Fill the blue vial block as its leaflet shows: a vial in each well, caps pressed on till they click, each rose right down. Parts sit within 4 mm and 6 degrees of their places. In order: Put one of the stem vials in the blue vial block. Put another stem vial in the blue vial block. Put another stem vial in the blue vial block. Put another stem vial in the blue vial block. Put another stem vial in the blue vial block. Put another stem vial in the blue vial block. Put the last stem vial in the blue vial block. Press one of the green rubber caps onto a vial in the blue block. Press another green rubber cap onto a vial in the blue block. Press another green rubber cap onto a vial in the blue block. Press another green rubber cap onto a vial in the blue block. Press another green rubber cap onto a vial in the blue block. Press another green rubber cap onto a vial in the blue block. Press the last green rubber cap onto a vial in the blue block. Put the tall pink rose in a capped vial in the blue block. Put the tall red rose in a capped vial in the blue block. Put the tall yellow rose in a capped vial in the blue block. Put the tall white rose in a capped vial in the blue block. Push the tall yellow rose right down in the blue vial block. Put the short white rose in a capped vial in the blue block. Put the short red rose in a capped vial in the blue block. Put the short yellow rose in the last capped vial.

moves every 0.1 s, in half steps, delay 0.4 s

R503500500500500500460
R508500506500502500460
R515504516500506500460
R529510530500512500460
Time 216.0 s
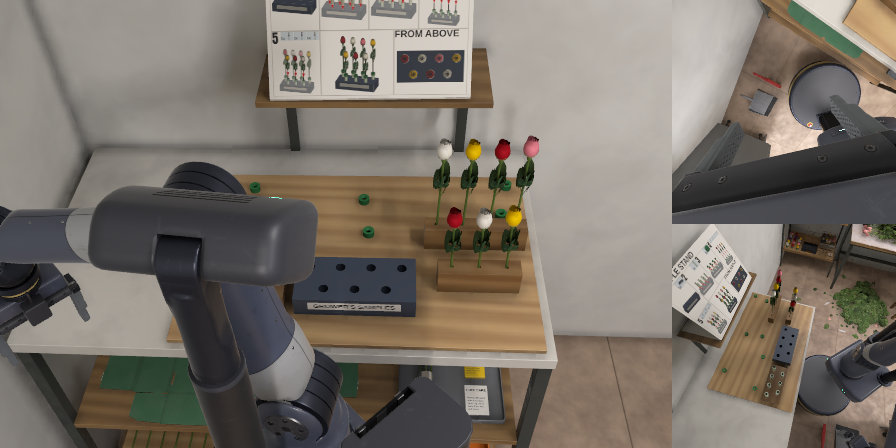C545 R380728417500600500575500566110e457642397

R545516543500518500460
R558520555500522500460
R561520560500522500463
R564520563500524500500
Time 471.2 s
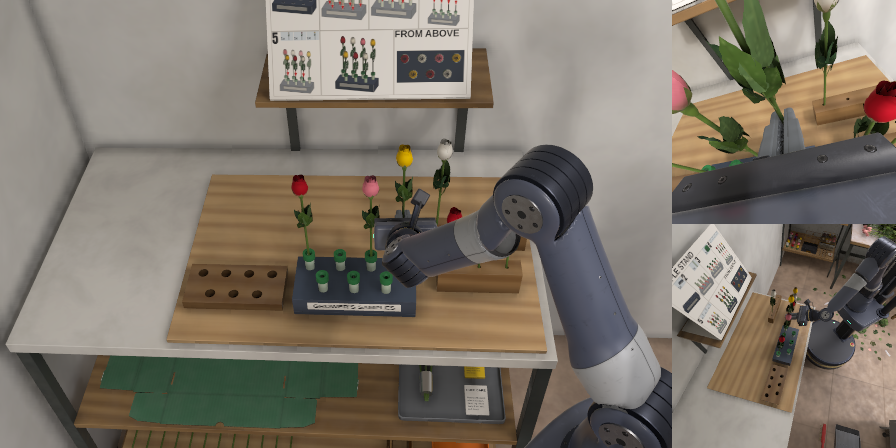C545 R523750500502544590600500498004e560656415

R501526499
R501532499
R500534500
R500534500
R501530499
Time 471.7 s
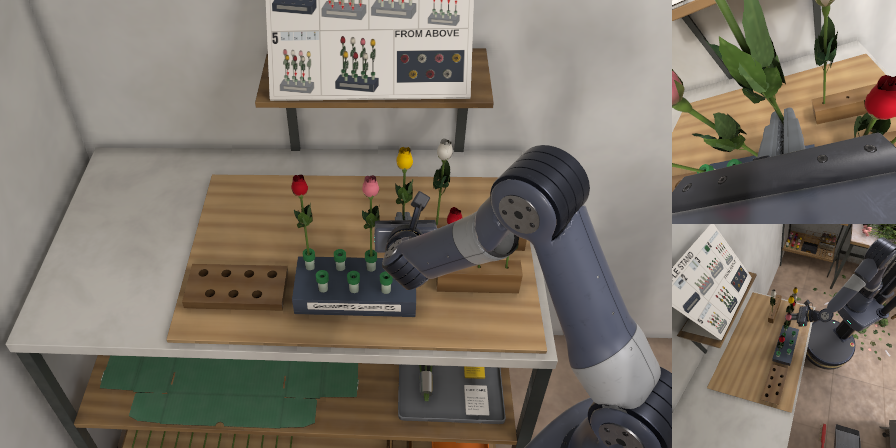C545 R523752500502544590600500498004e559657416

R504526499
R504520499
R504518501
R503514500
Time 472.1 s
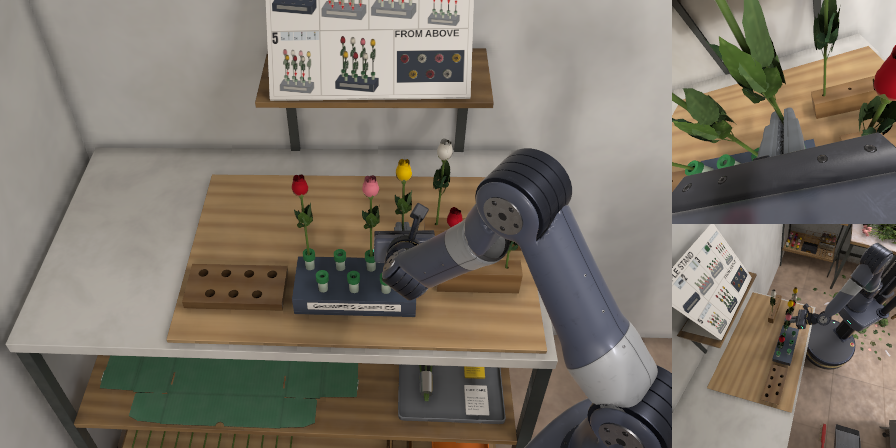C545 R523760500502544590600500498004e554662420

R503510500
R503508500
R503504500
hold
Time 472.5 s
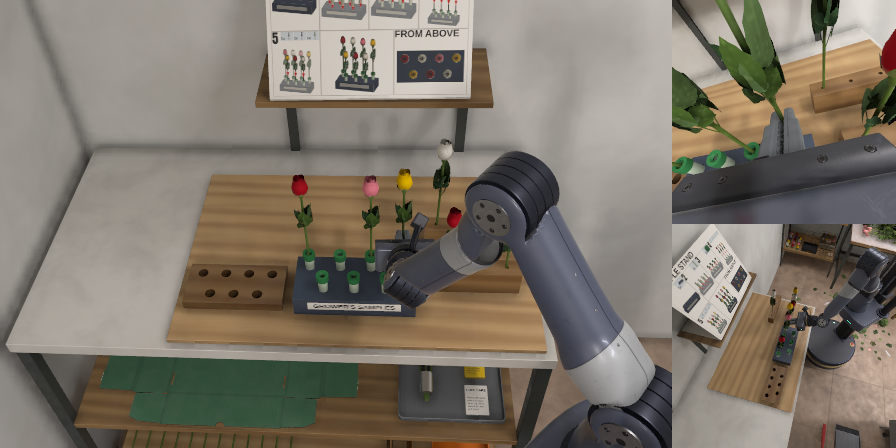C545 R524765500502544590600500498004e552664422

hold
R501500501
R501502501
R501504501
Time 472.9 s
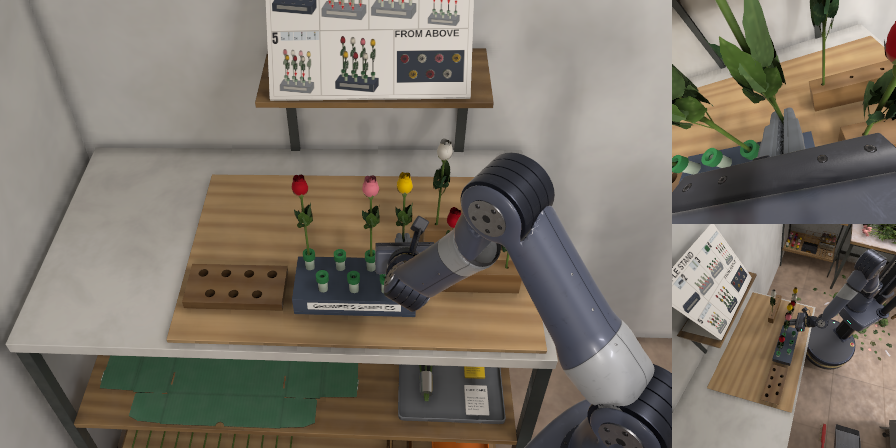C545 R524766500502545589600500498004e551665423

hold
R501504501
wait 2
R501504501500500500524
R501502501
hold
R501498499
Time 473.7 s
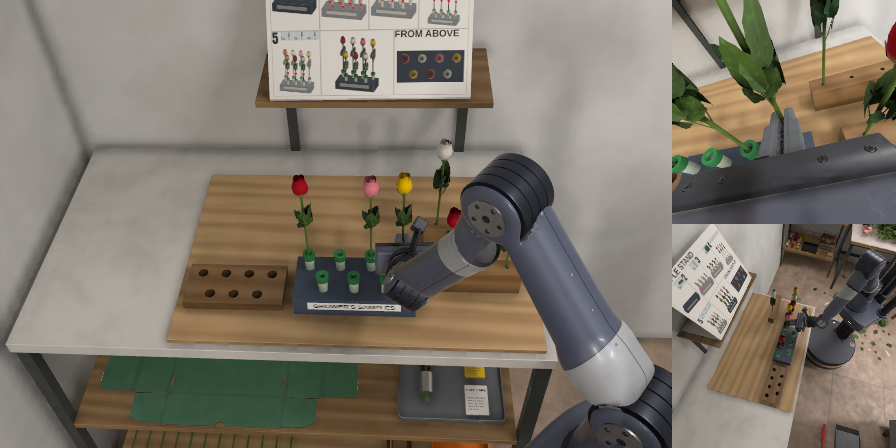C545 R524767500502545589600500498004e551665423

R500498492
R500496483
R500492472
R499488462
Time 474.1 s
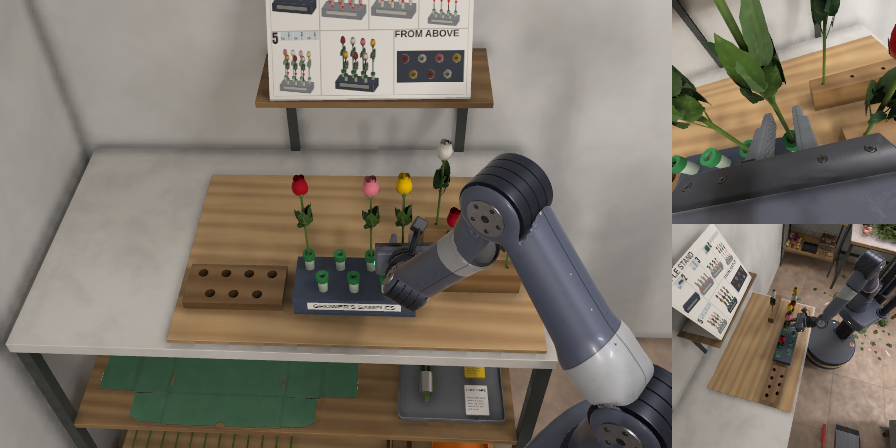C545 R524767501502545589600500498028e551665423

R499484459
R499486462
R500490472
R499494482
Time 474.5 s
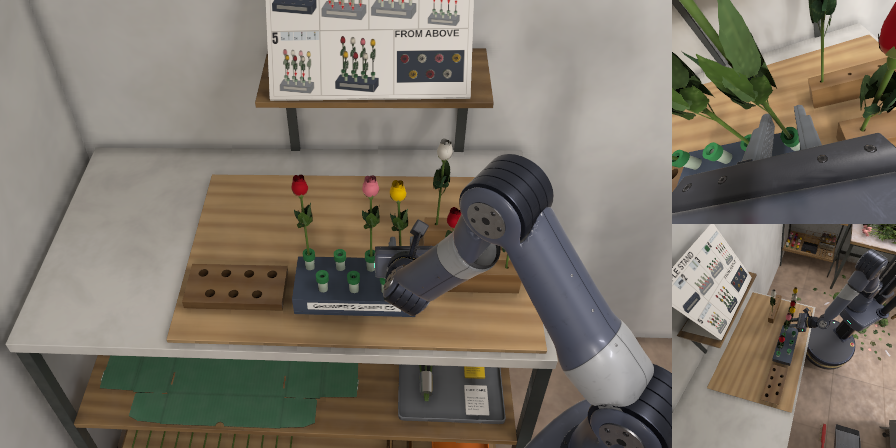C545 R523766497502545589600500498028e551664421

R502498490
hold
hold
hold
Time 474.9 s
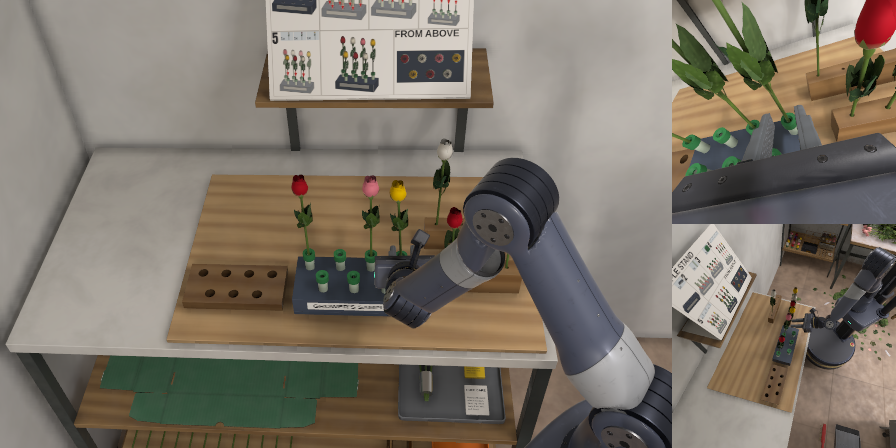C545 R523764489502545590600500498028e551661416

R507494490500498500500
R516488479503494500500
R529480464503490500500
R539478451501486501500
R548478448501482501500
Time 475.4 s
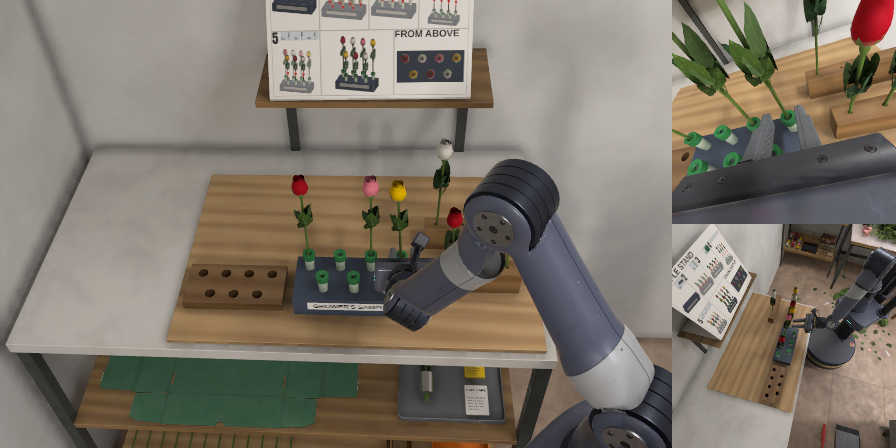C545 R523764488502545589600500498028e552660415

R553482460503478500500
R563490478503476500500
R572496491501476499500
R576498496500474500500
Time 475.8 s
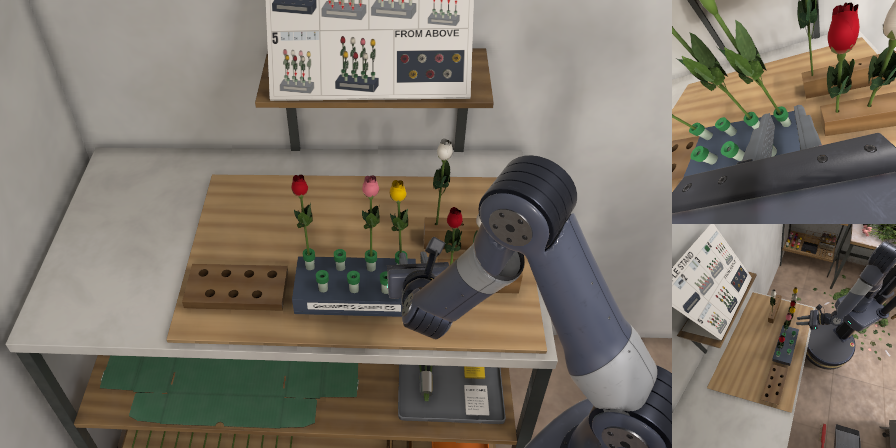C545 R529760481496543590600500505028e556656411

R575496497500472500500
R576498498500472500500
R578498500500472500500
R576498498500472500500
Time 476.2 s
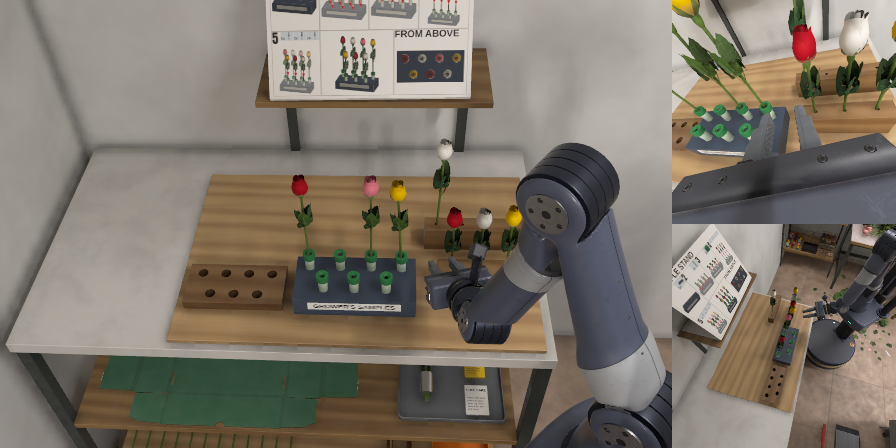C545 R544758475478542588597500525028e571650413

R574498498500472500500
R575500497500472500500
R572502500500472500500
R565504510500472500500
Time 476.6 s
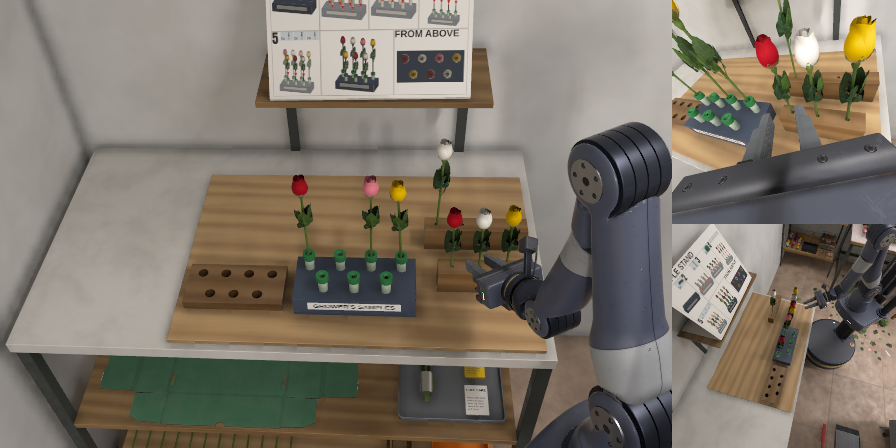C545 R559757475462542582591500542028e585649418

R558506522500472500500
R549508539500470500500
R540508553500470500500
R536508560500470500500
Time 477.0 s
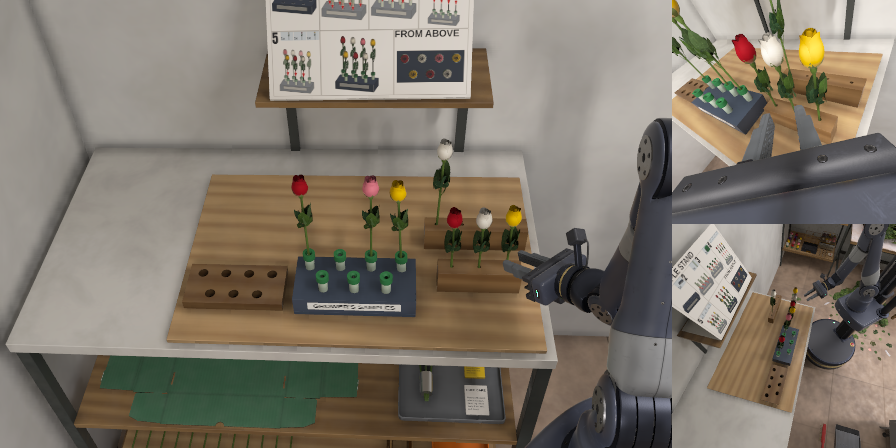C545 R575757475445542573580500560028e605649421

R536510563501470499500
R534512561501470499500
R531512561499470499500
R522512563499470499500
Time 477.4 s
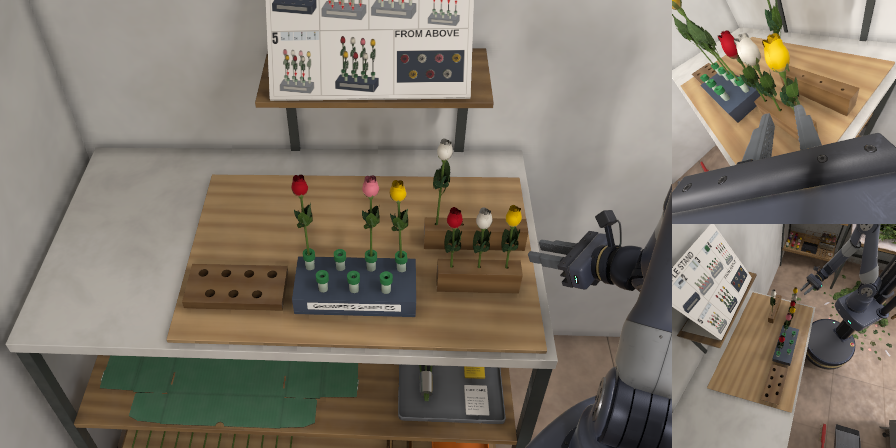C545 R586759484431542559565500576028e617654426

R507512562500470500500
R490510562501470501500
R479508562500472500500
R466508560500472500500
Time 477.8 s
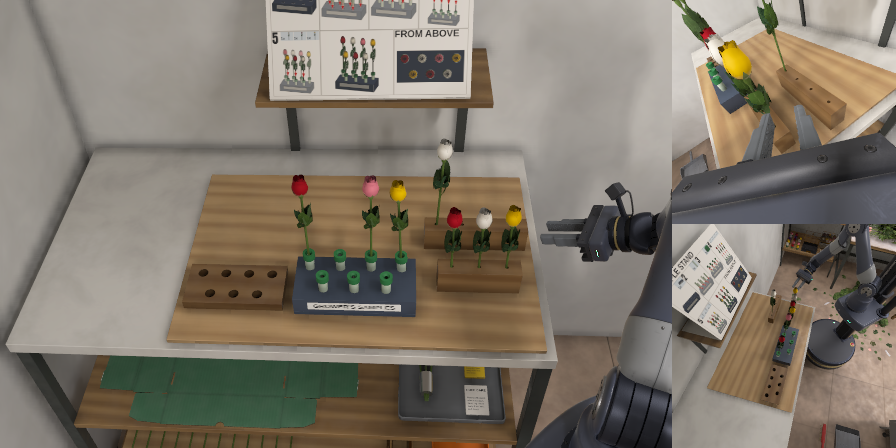C545 R594761498419542541546500589028e624662436

R459506556503474500500
R453506546503480500500
R446506536500486500500
R432506521500492500500
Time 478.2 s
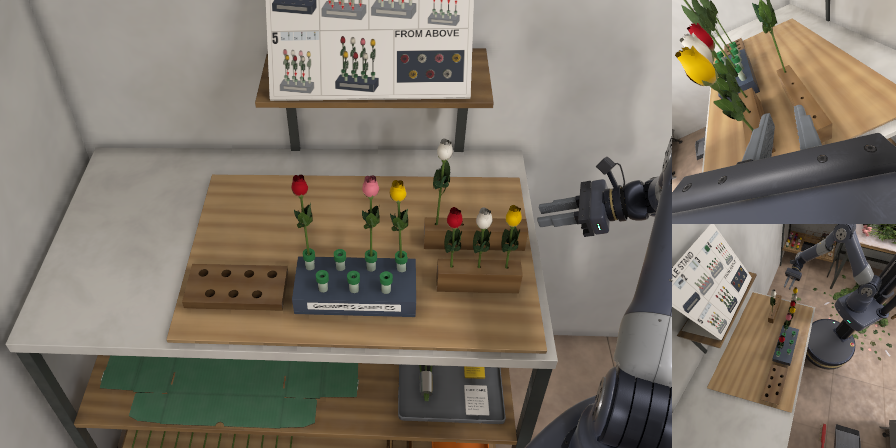C545 R592764512412542521524501597028e625674448

R422506511
R416506506500500500500
R418506507
R421506507
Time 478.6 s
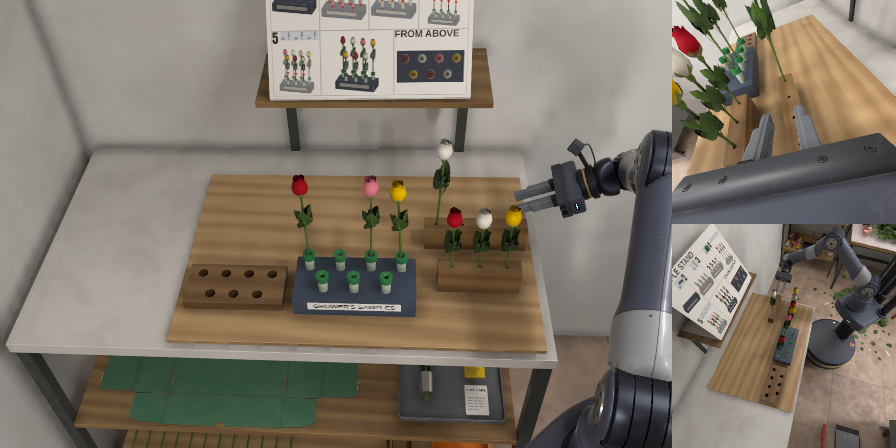C545 R580766523410542506507500600028e617685458

R429506507
R448506503
R467504501
R487502498
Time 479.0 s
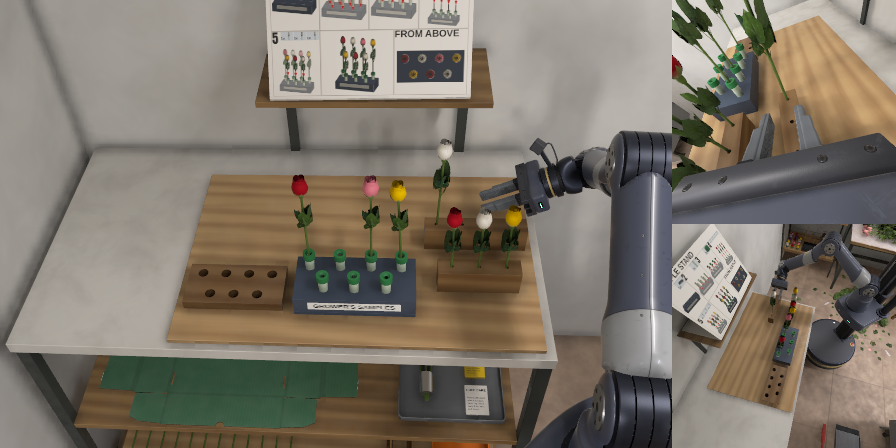C545 R564767524410542505506500600028e609685459

hold
R500498497
hold
hold
